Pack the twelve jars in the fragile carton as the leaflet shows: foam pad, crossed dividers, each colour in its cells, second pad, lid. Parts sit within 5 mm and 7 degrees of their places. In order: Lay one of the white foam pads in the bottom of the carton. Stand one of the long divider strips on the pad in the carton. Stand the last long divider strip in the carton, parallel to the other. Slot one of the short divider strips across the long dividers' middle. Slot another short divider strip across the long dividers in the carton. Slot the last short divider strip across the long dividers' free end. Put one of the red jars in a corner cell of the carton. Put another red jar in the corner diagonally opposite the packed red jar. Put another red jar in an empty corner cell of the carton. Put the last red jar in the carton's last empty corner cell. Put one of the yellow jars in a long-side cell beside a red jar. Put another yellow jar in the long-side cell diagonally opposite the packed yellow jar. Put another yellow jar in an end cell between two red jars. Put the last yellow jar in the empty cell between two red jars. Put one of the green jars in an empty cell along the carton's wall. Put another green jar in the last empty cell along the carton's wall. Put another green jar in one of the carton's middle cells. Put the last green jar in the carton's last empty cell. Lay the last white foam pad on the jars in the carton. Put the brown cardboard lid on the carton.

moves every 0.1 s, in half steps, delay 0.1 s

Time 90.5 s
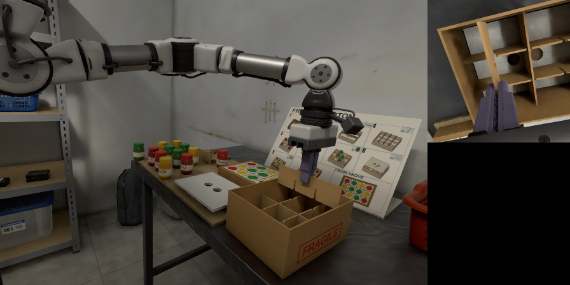C514 R555549366500600500417500444002e477478409

R500514502
R500514502
R500514500
R500510500e500498498
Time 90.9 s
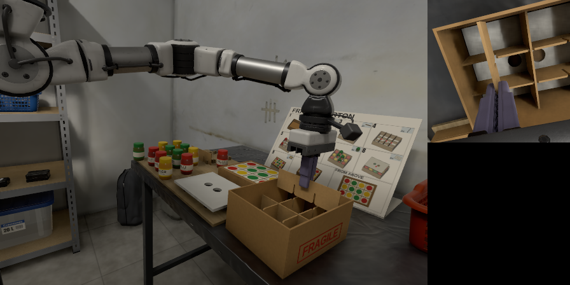C514 R555552366500600500417500444002e477479409

R500506498
R500502500
hold
hold
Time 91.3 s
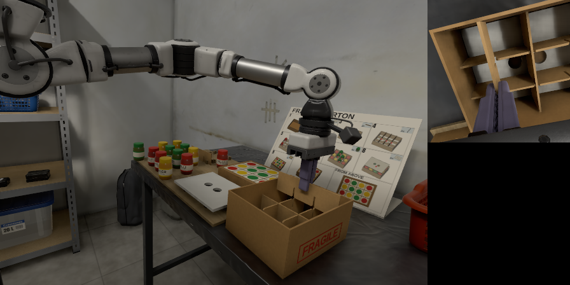C514 R555553366500600500417500444002e477479408

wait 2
R500502498
R500504498
hold
R500504500
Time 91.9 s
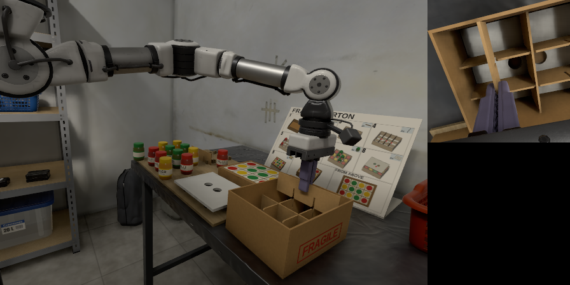C514 R555554366500600500417500444002e477479408

R500506500
R500510500
R500510500
R500510500
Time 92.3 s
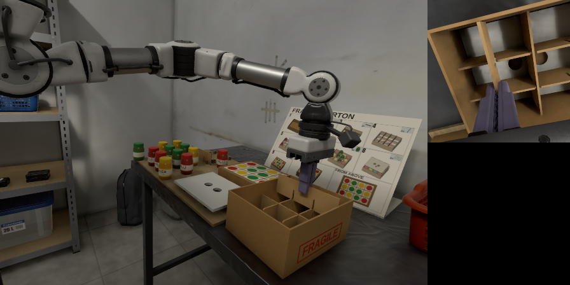C514 R555555366500600500417500444002e477480408

R500510500
R500510500
R500508500
R500508500
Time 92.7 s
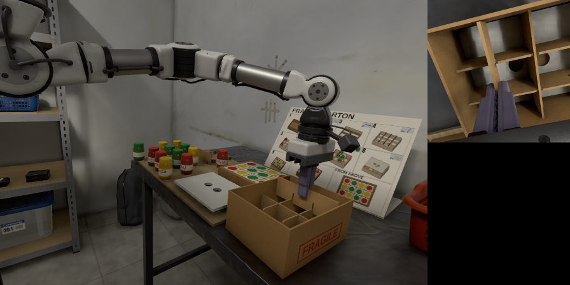C514 R555557366500600500417500444002e477481408

R500510500
R500510500
R500510500
R500510500
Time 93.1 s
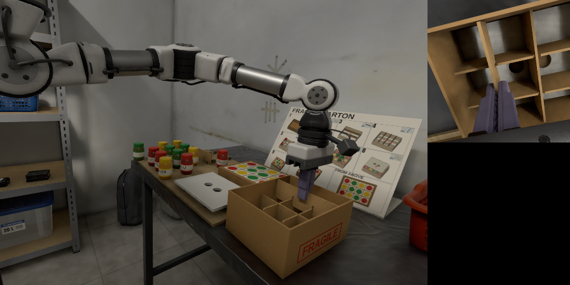C514 R555559366500600500417500444002e478482408

R500510502
R500508502
R500508500
R500510500
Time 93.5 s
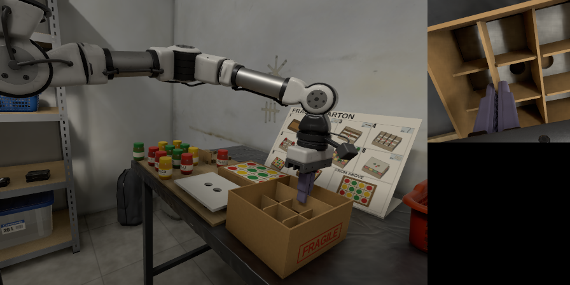C514 R555561366500600500417500444002e478483408

R500510500
R500510500
R500510500
R500510500
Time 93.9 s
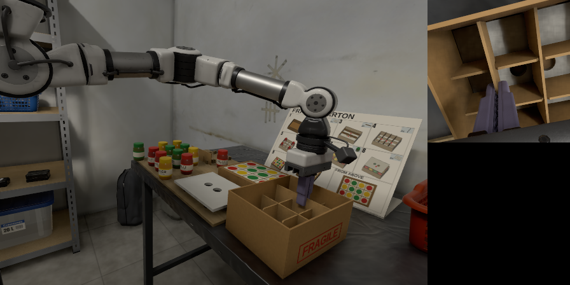C514 R555563366500600500417500444002e478484408

R500508500
R500508498
R500510498
R500510500
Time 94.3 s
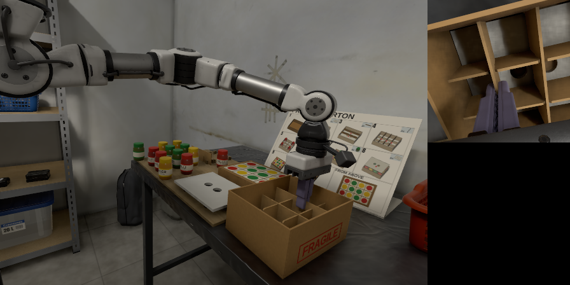C514 R555564366500600500417500444002e478485408

R500508500
R500506500
R500506500
hold
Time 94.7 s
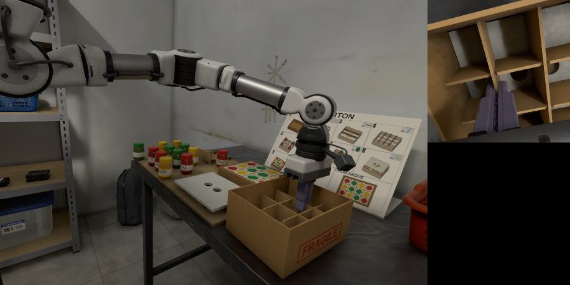C514 R555566366500600500417500444002e478486408

hold
hold
R500500500500500500516
hold
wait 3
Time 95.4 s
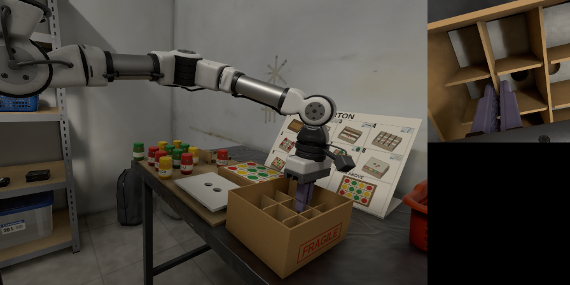C514 R555566366500600500417500444013e478486408

hold
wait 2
R500492500
R500482500
R500470500
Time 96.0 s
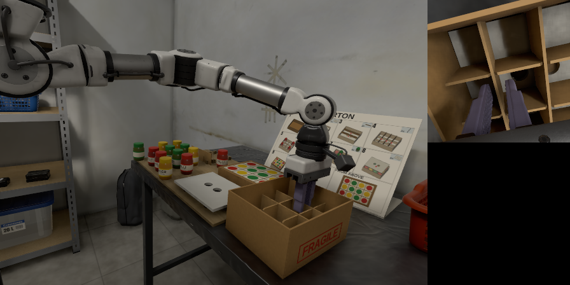C514 R555565366500600500417500444018e478486408

R500464500
R500456500
R500448500
R500432502
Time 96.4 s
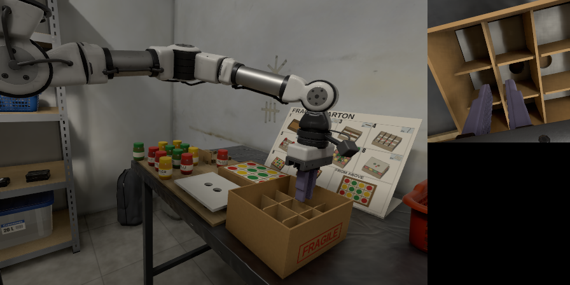C514 R555558366500600500417500444018e478482409

R495424508
R484438529
R470462554
R457484577
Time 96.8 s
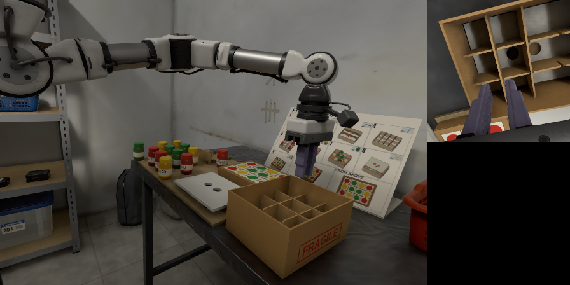C514 R553545369500600500417500444018e475475410

R450496587500498500500
R445502594
R443504596
R441502600
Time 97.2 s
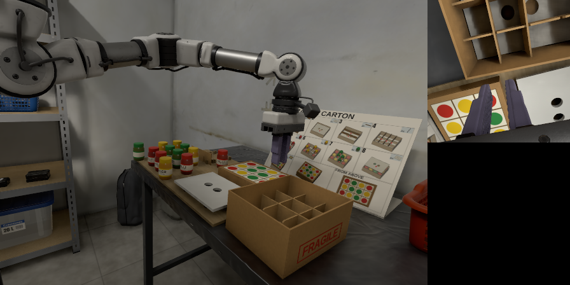C514 R543544387501600500417501444018e462473421

R443502600500498502500
R443500598
R441500594
R441498594500498500500
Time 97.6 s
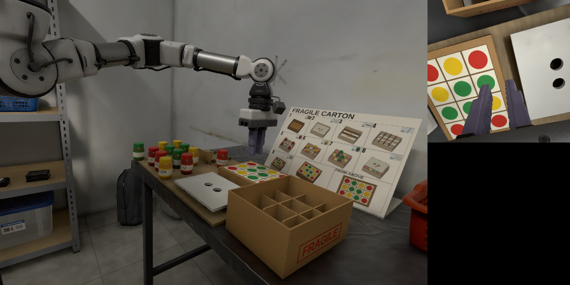C514 R531544406500600500418500443018e447472431

R445500598
R447500599
R445502598
R443502598500498500500
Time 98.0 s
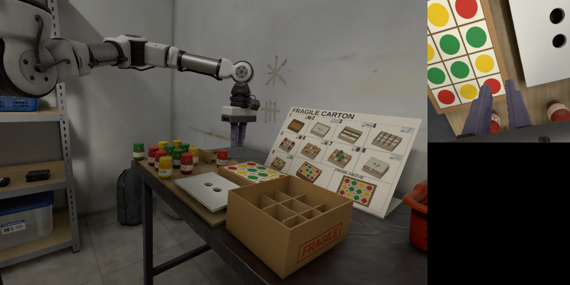C514 R520544426500600500418500442018e432472437

R443502598
R443502598
R441502598
R443502598502498502500
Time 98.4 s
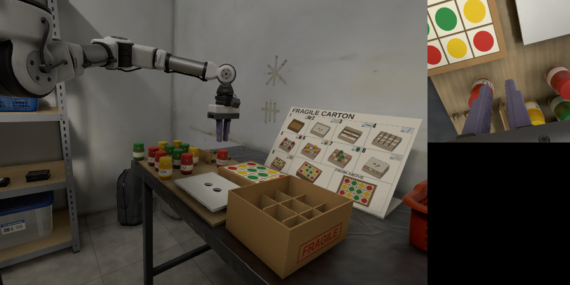C514 R508544446501600500419500442018e420473440

R447500601
R449500599500498500500
R447502597
R450504587500498500500
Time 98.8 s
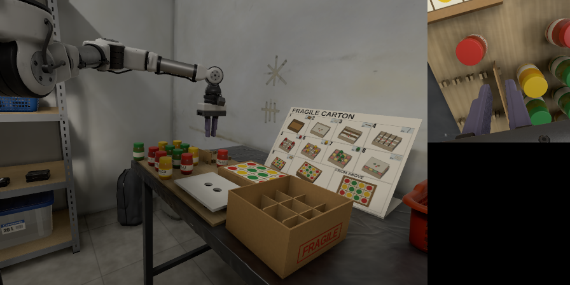C514 R497544465500600499419500441018e411475441

R459508573
R473514548
R484522527
R493528512
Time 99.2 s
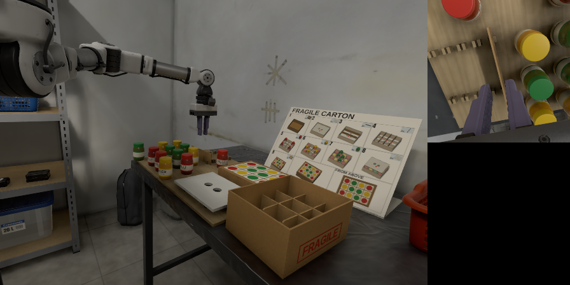C514 R490547478500600499420500440018e408478442

R498534506
R500540502
R500544500
R500544498
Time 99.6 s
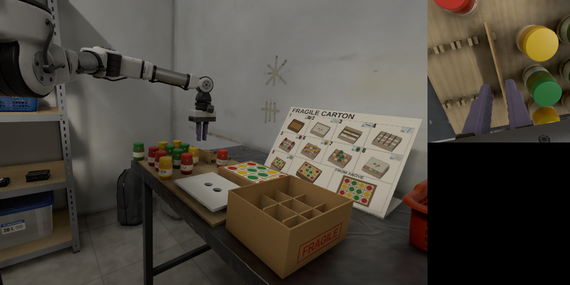C514 R489554479500600500420500440018e408481442

R502544498
R502544498
R500542500
R500536500
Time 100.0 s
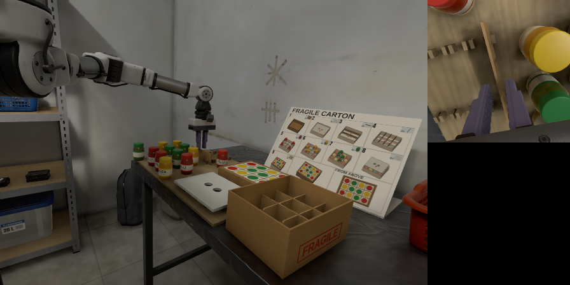C514 R489563479500600500420500440018e408486443

R500526500
R498514500
hold
hold
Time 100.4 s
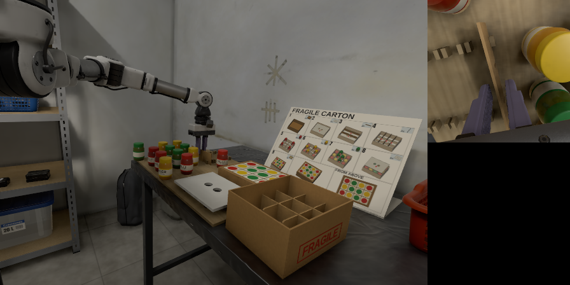C514 R489567479500600500420500440018e409489443

hold
R502500500
hold
R502500500
hold
R500500500500500500482
hold
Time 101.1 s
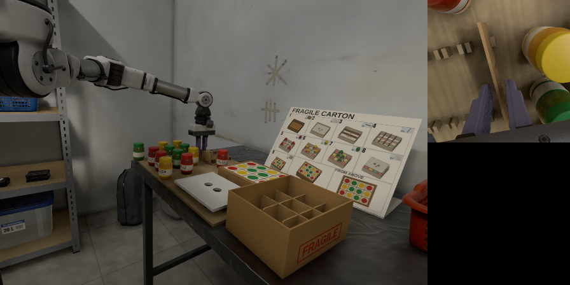C514 R489567479500600500420500440018e409489443

hold
hold
hold
hold
hold
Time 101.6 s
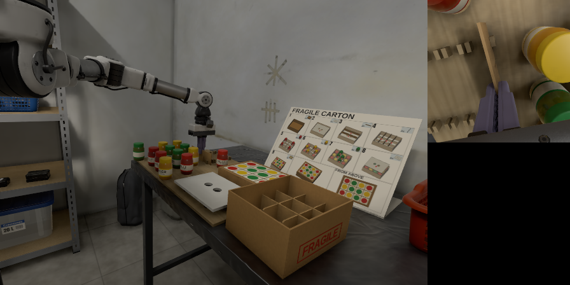C514 R489567479500600500420500440002e409489443

hold
R500492500
R500484500
R500476502
R500472502
R500468502
